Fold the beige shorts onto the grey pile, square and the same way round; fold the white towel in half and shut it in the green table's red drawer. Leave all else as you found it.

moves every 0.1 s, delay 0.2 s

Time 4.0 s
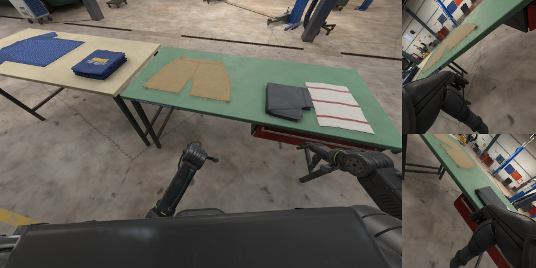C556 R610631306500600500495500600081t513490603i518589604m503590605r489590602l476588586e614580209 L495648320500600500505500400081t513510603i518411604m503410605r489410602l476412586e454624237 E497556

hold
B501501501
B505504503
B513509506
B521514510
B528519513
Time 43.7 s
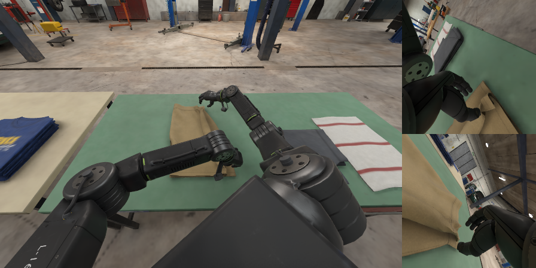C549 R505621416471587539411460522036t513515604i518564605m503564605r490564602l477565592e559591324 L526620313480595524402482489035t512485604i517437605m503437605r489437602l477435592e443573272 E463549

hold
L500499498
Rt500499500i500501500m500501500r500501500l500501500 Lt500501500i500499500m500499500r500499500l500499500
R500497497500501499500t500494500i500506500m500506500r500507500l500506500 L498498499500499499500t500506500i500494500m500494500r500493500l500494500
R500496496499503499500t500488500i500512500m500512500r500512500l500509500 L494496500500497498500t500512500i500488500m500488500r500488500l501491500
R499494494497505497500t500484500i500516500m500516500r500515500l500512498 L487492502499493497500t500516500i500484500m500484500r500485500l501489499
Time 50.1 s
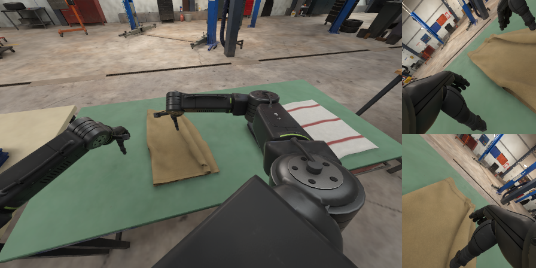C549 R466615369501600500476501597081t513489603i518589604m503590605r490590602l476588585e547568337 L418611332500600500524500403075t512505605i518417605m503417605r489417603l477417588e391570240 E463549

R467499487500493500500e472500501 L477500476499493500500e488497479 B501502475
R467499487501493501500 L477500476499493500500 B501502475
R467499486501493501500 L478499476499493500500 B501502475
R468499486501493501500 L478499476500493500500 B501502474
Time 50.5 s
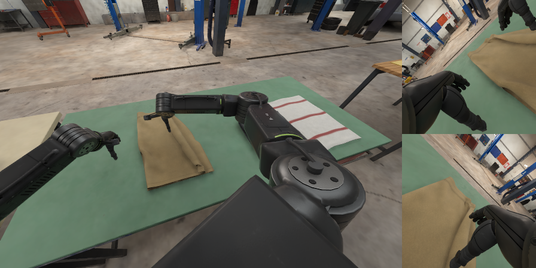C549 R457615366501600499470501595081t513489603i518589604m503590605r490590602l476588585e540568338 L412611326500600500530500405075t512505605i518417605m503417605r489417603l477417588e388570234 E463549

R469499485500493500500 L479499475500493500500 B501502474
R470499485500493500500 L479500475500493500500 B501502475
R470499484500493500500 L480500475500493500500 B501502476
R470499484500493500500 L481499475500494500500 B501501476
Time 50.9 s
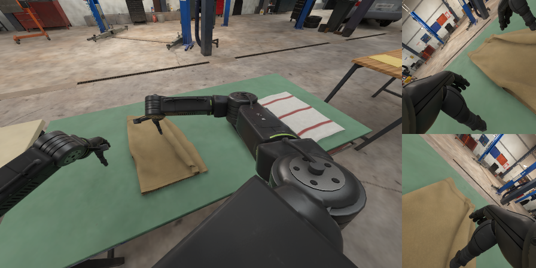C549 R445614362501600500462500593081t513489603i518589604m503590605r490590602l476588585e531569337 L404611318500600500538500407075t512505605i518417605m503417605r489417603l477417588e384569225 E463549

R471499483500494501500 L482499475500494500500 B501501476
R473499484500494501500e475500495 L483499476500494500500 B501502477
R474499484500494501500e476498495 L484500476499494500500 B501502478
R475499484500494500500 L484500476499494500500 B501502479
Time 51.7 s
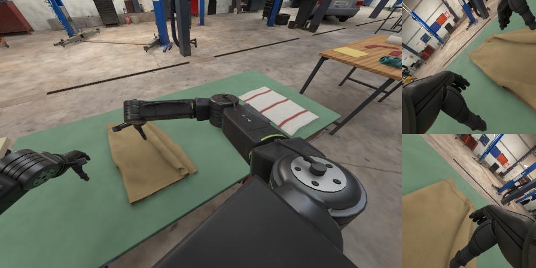C549 R428614353501600500450501587081t513489603i518589604m503590605r490590602l476588585e516569334 L393611303500600500550500413075t512505605i518417605m503417605r489417603l477417588e380568210 E463549

R482499486500495501500 L490499481500495500500 B501501484
R483499487501496501500 L491499482499496500500 B500501484
R485499487501496501500 L492499483499496500500 B500501485
R487499488500496500500 L493499484500496501500 B501501487
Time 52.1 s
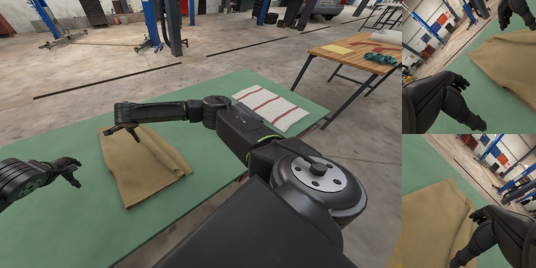C549 R422614348501600500445501584081t513489603i518589604m503590605r490590602l476588585e511569332 L389611297500600500555500416075t512505605i518417605m503417605r489417603l477417588e379566204 E463549

R488499489500497500500 L494499486 B501501489
R489500491500497500500 L494500488500497500500 B500501490
R491499492 L496500489 B500501492
R493499493500498500500 L497499490500498500500 B500501493
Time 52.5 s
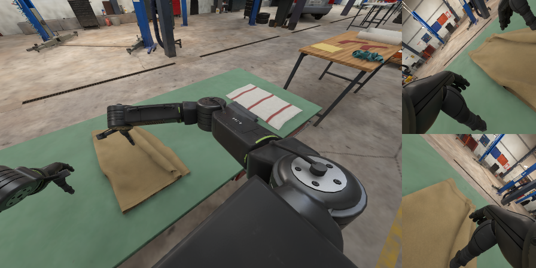C549 R417614345501600500442501581081t513489603i518589604m503590605r490590602l476588585e507569331 L387611293500600500558500418075t512505605i518417605m503417605r489417603l477417588e379566200 E463549

R494499494500498500500 L498499492500498500500 B500500494
R496499495 L499499495 B500500496
R498499497 L500499496 B501500498
hold
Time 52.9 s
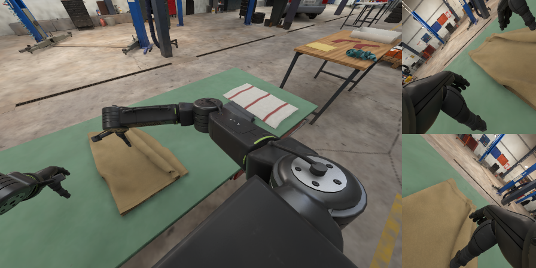C549 R414614343501600500440501580081t513489603i518589604m503590605r490590602l476588585e505569330 L385611290500600500560500420075t512505605i518417605m503417605r489417603l477417588e379565197 E463549

hold
hold
hold
L501499500
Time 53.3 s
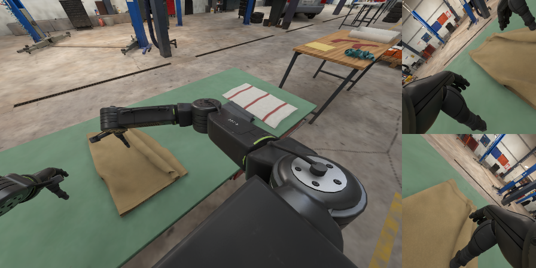C549 R414614342501600500440501580081t513489603i518589604m503590605r490590602l476588585e504569329 L385611289500600500560500420075t512505605i518417605m503417605r489417603l477417588e379565196 E463549

hold
hold
hold
hold
E507500
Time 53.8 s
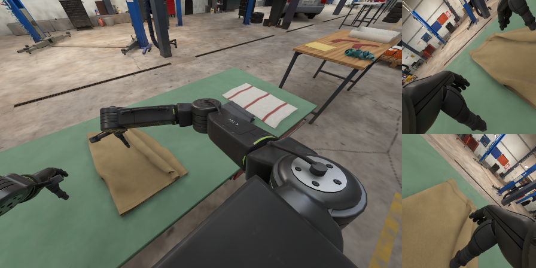C549 R414614342501600500440501580081t513489603i518589604m503590605r490590602l476588585e504569329 L385611289500600500560500420075t512505605i518417605m503417605r489417603l477417588e379565197 E463549

E530502
E562504
E594507
E612509
E612509
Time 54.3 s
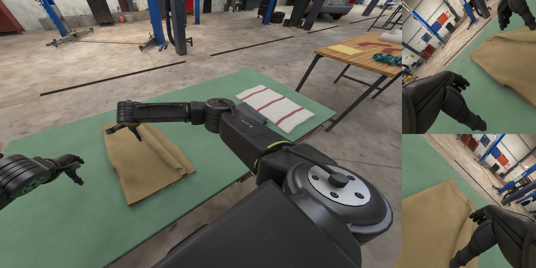C549 R438614357501600500457501590081t513489603i518589604m503590605r490590602l476588585e524569327 L400610311500600500543500410075t512505605i518417605m503417605r489417603l477417588e375565221 E474550

E591507
E557504
hold
hold
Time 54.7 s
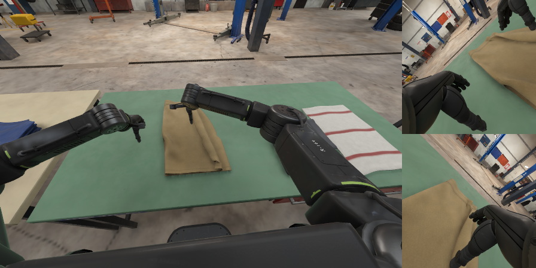C551 R492613371501600499494501600081t513489603i518589604m503590605r490590602l476588585e560568310 L438610343500600500505500400075t512505605i518417605m503417605r489417603l477417588e382564269 E497551

hold
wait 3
R499501499500499501500
R498504499500497502500e499499501
R495509498500495503500e502501499
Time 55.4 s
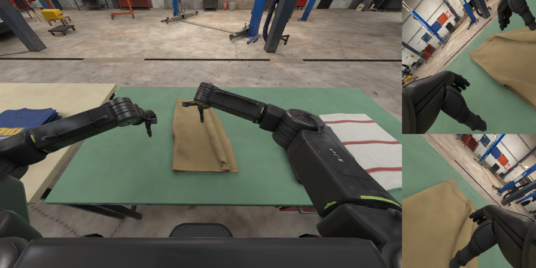C551 R500613371501600499501501600081t513489603i518589604m503590605r490590602l476588585e564568306 L445610346500600500499500400075t512505605i518417605m503417605r489417603l477417588e384564276 E500552

R494512498501492504500
R493517498501490505500
R493520498501489506500
R495523497501488507500
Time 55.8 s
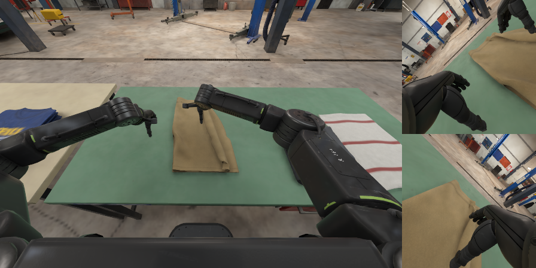C551 R498616371498600500495500600081t513489603i518589604m503590605r490590602l476588585e565569306 L445610346500600500499500400075t512505605i518417605m503417605r489417603l477417588e384564276 E500552

R497524497501489507500
R499524497501492505500
R500522498
R500519498
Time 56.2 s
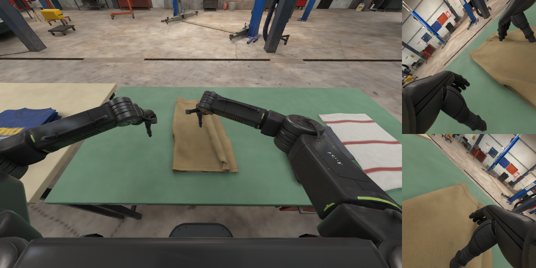C551 R496622371492600500484499599081t513489603i518589604m503590605r490590602l476588585e567573304 L445610346500600500499500400075t512505605i518417605m503417605r489417603l477417588e384564276 E500552

R501514498500499501500
R501509498
hold
hold
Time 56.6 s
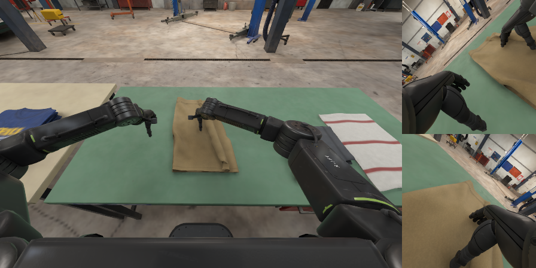C551 R496628370490599500480498598081t513489603i518589604m503590605r490590602l476588585e567576303 L445610346500600500499500400075t512505605i518417605m503417605r489417603l477417588e384564276 E500552

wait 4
R502499500
R503500500
hold
hold
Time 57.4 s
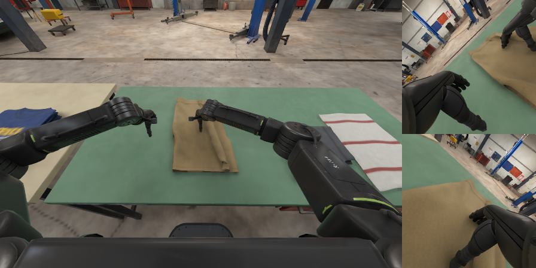C551 R496630370489599500480498598081t513489603i518589604m503590605r490590602l476588585e567577303 L445610346500600500499500400075t512505605i518417605m503417605r489417603l477417588e384564276 E500552

hold
hold
R503499499
R506499500
R511499500
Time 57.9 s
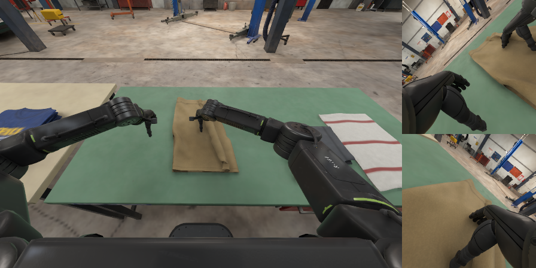C551 R497630371489599500480498598081t513489603i518589604m503590605r490590602l476588585e567577303 L445610346500600500499500400075t512505605i518417605m503417605r489417603l477417588e384564276 E500552

R515499501
R518499501
R521499501e513496498
R523499502
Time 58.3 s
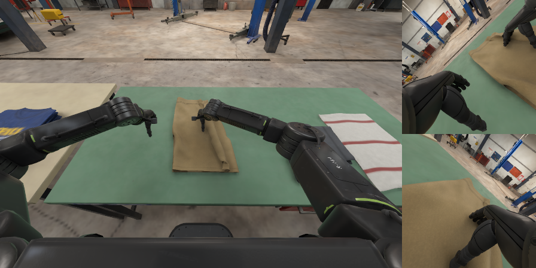C551 R500630371489599500480498598081t513489603i518589604m503590605r490590602l476588585e569577302 L445610346500600500499500400075t512505605i518417605m503417605r489417603l477417588e384564276 E500552

R524499502
R524499502
R524499502
R524499503
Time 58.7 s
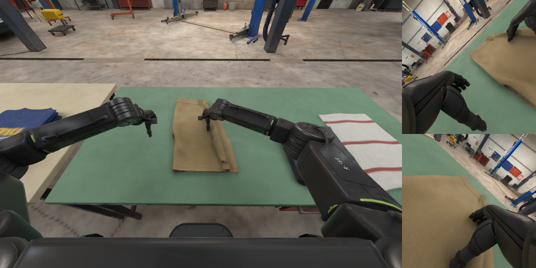C551 R507630372489599500480498598081t513489603i518589604m503590605r490590602l476588585e575576301 L445610346500600500499500400075t512505605i518417605m503417605r489417603l477417588e384564276 E500552

R524499503
R524499503
R524499503
R525498503
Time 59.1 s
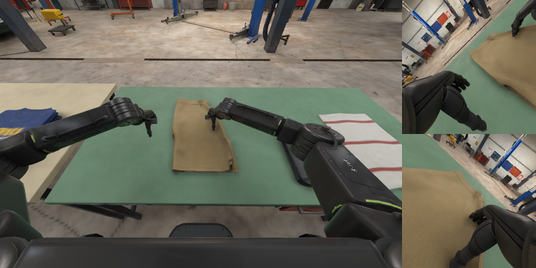C551 R514630373489599500480498598081t513489603i518589604m503590605r490590602l476588585e580576299 L445610346500600500499500400075t512505605i518417605m503417605r489417603l477417588e384564276 E500552

R525498503
R524497503500501500500
R523497502
R522495502
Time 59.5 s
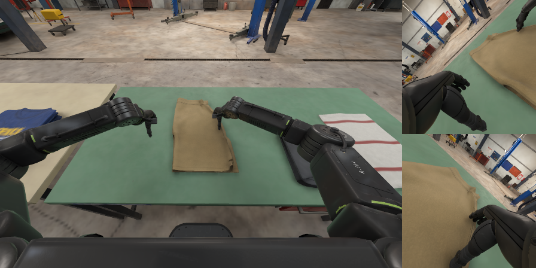C551 R522629374489599500480498598081t513489603i518589604m503590605r490590602l476588585e584575298 L445610346500600500499500400075t512505605i518417605m503417605r489417603l477417588e384564276 E500552

R520493501e510493498
R518490501e510491498
R515488500
R512488500
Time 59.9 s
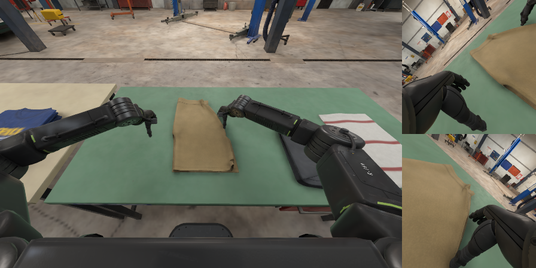C551 R528628375489599500480498598081t513489603i518589604m503590605r490590602l476588585e588573296 L445610346500600500499500400075t512505605i518417605m503417605r489417603l477417588e384564276 E500552

R509490500
hold
hold
hold
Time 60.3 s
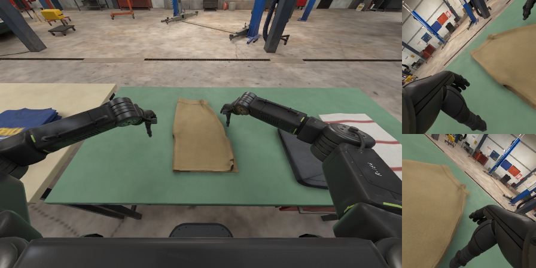C551 R531625376489599500480498598081t513489603i518589604m503590605r490590602l476588585e590571296 L445610346500600500499500400075t512505605i518417605m503417605r489417603l477417588e384564276 E500552

R501498499
hold
hold
R499498494
R497497488500501499500
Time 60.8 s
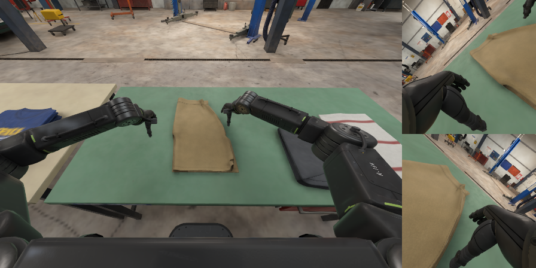C551 R532624376489599500480498598081t513489603i518589604m503590605r490590602l476588585e590571296 L445610346500600500499500400075t512505605i518417605m503417605r489417603l477417588e384564276 E500552

R494495479500503498500
R491494472501504497500
R489493465501506497500
R489493460501507497500
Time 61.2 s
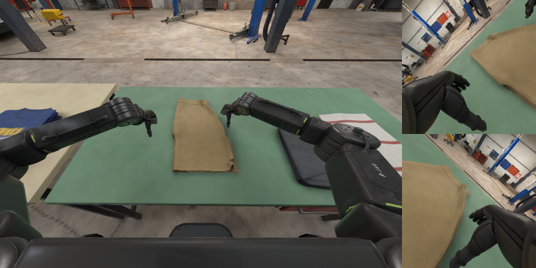C551 R530623371491600500483498598081t513489603i518589604m503590605r490590602l476588585e592571294 L445610346500600500499500400075t512505605i518417605m503417605r489417603l477417588e384564276 E500552

R488494456501507497500
R489496454501507496500e506501495
R489497454500507496500
R490497454500507496500
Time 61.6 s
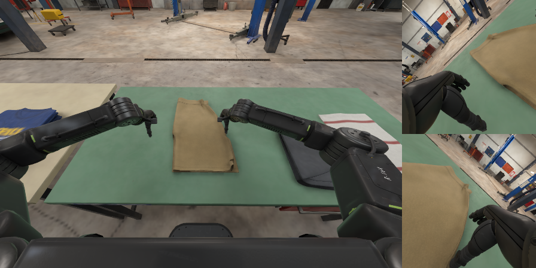C551 R527622358495600502490497599081t513489603i518589604m503590605r490590602l476588585e595572292 L445610346500600500499500400075t512505605i518417605m503417605r489417603l477417588e384564276 E500552

R491498454500508496500e501497501
R492499453500507496500e499489505
R493501451500505497500e502484505
R494504449e501477507
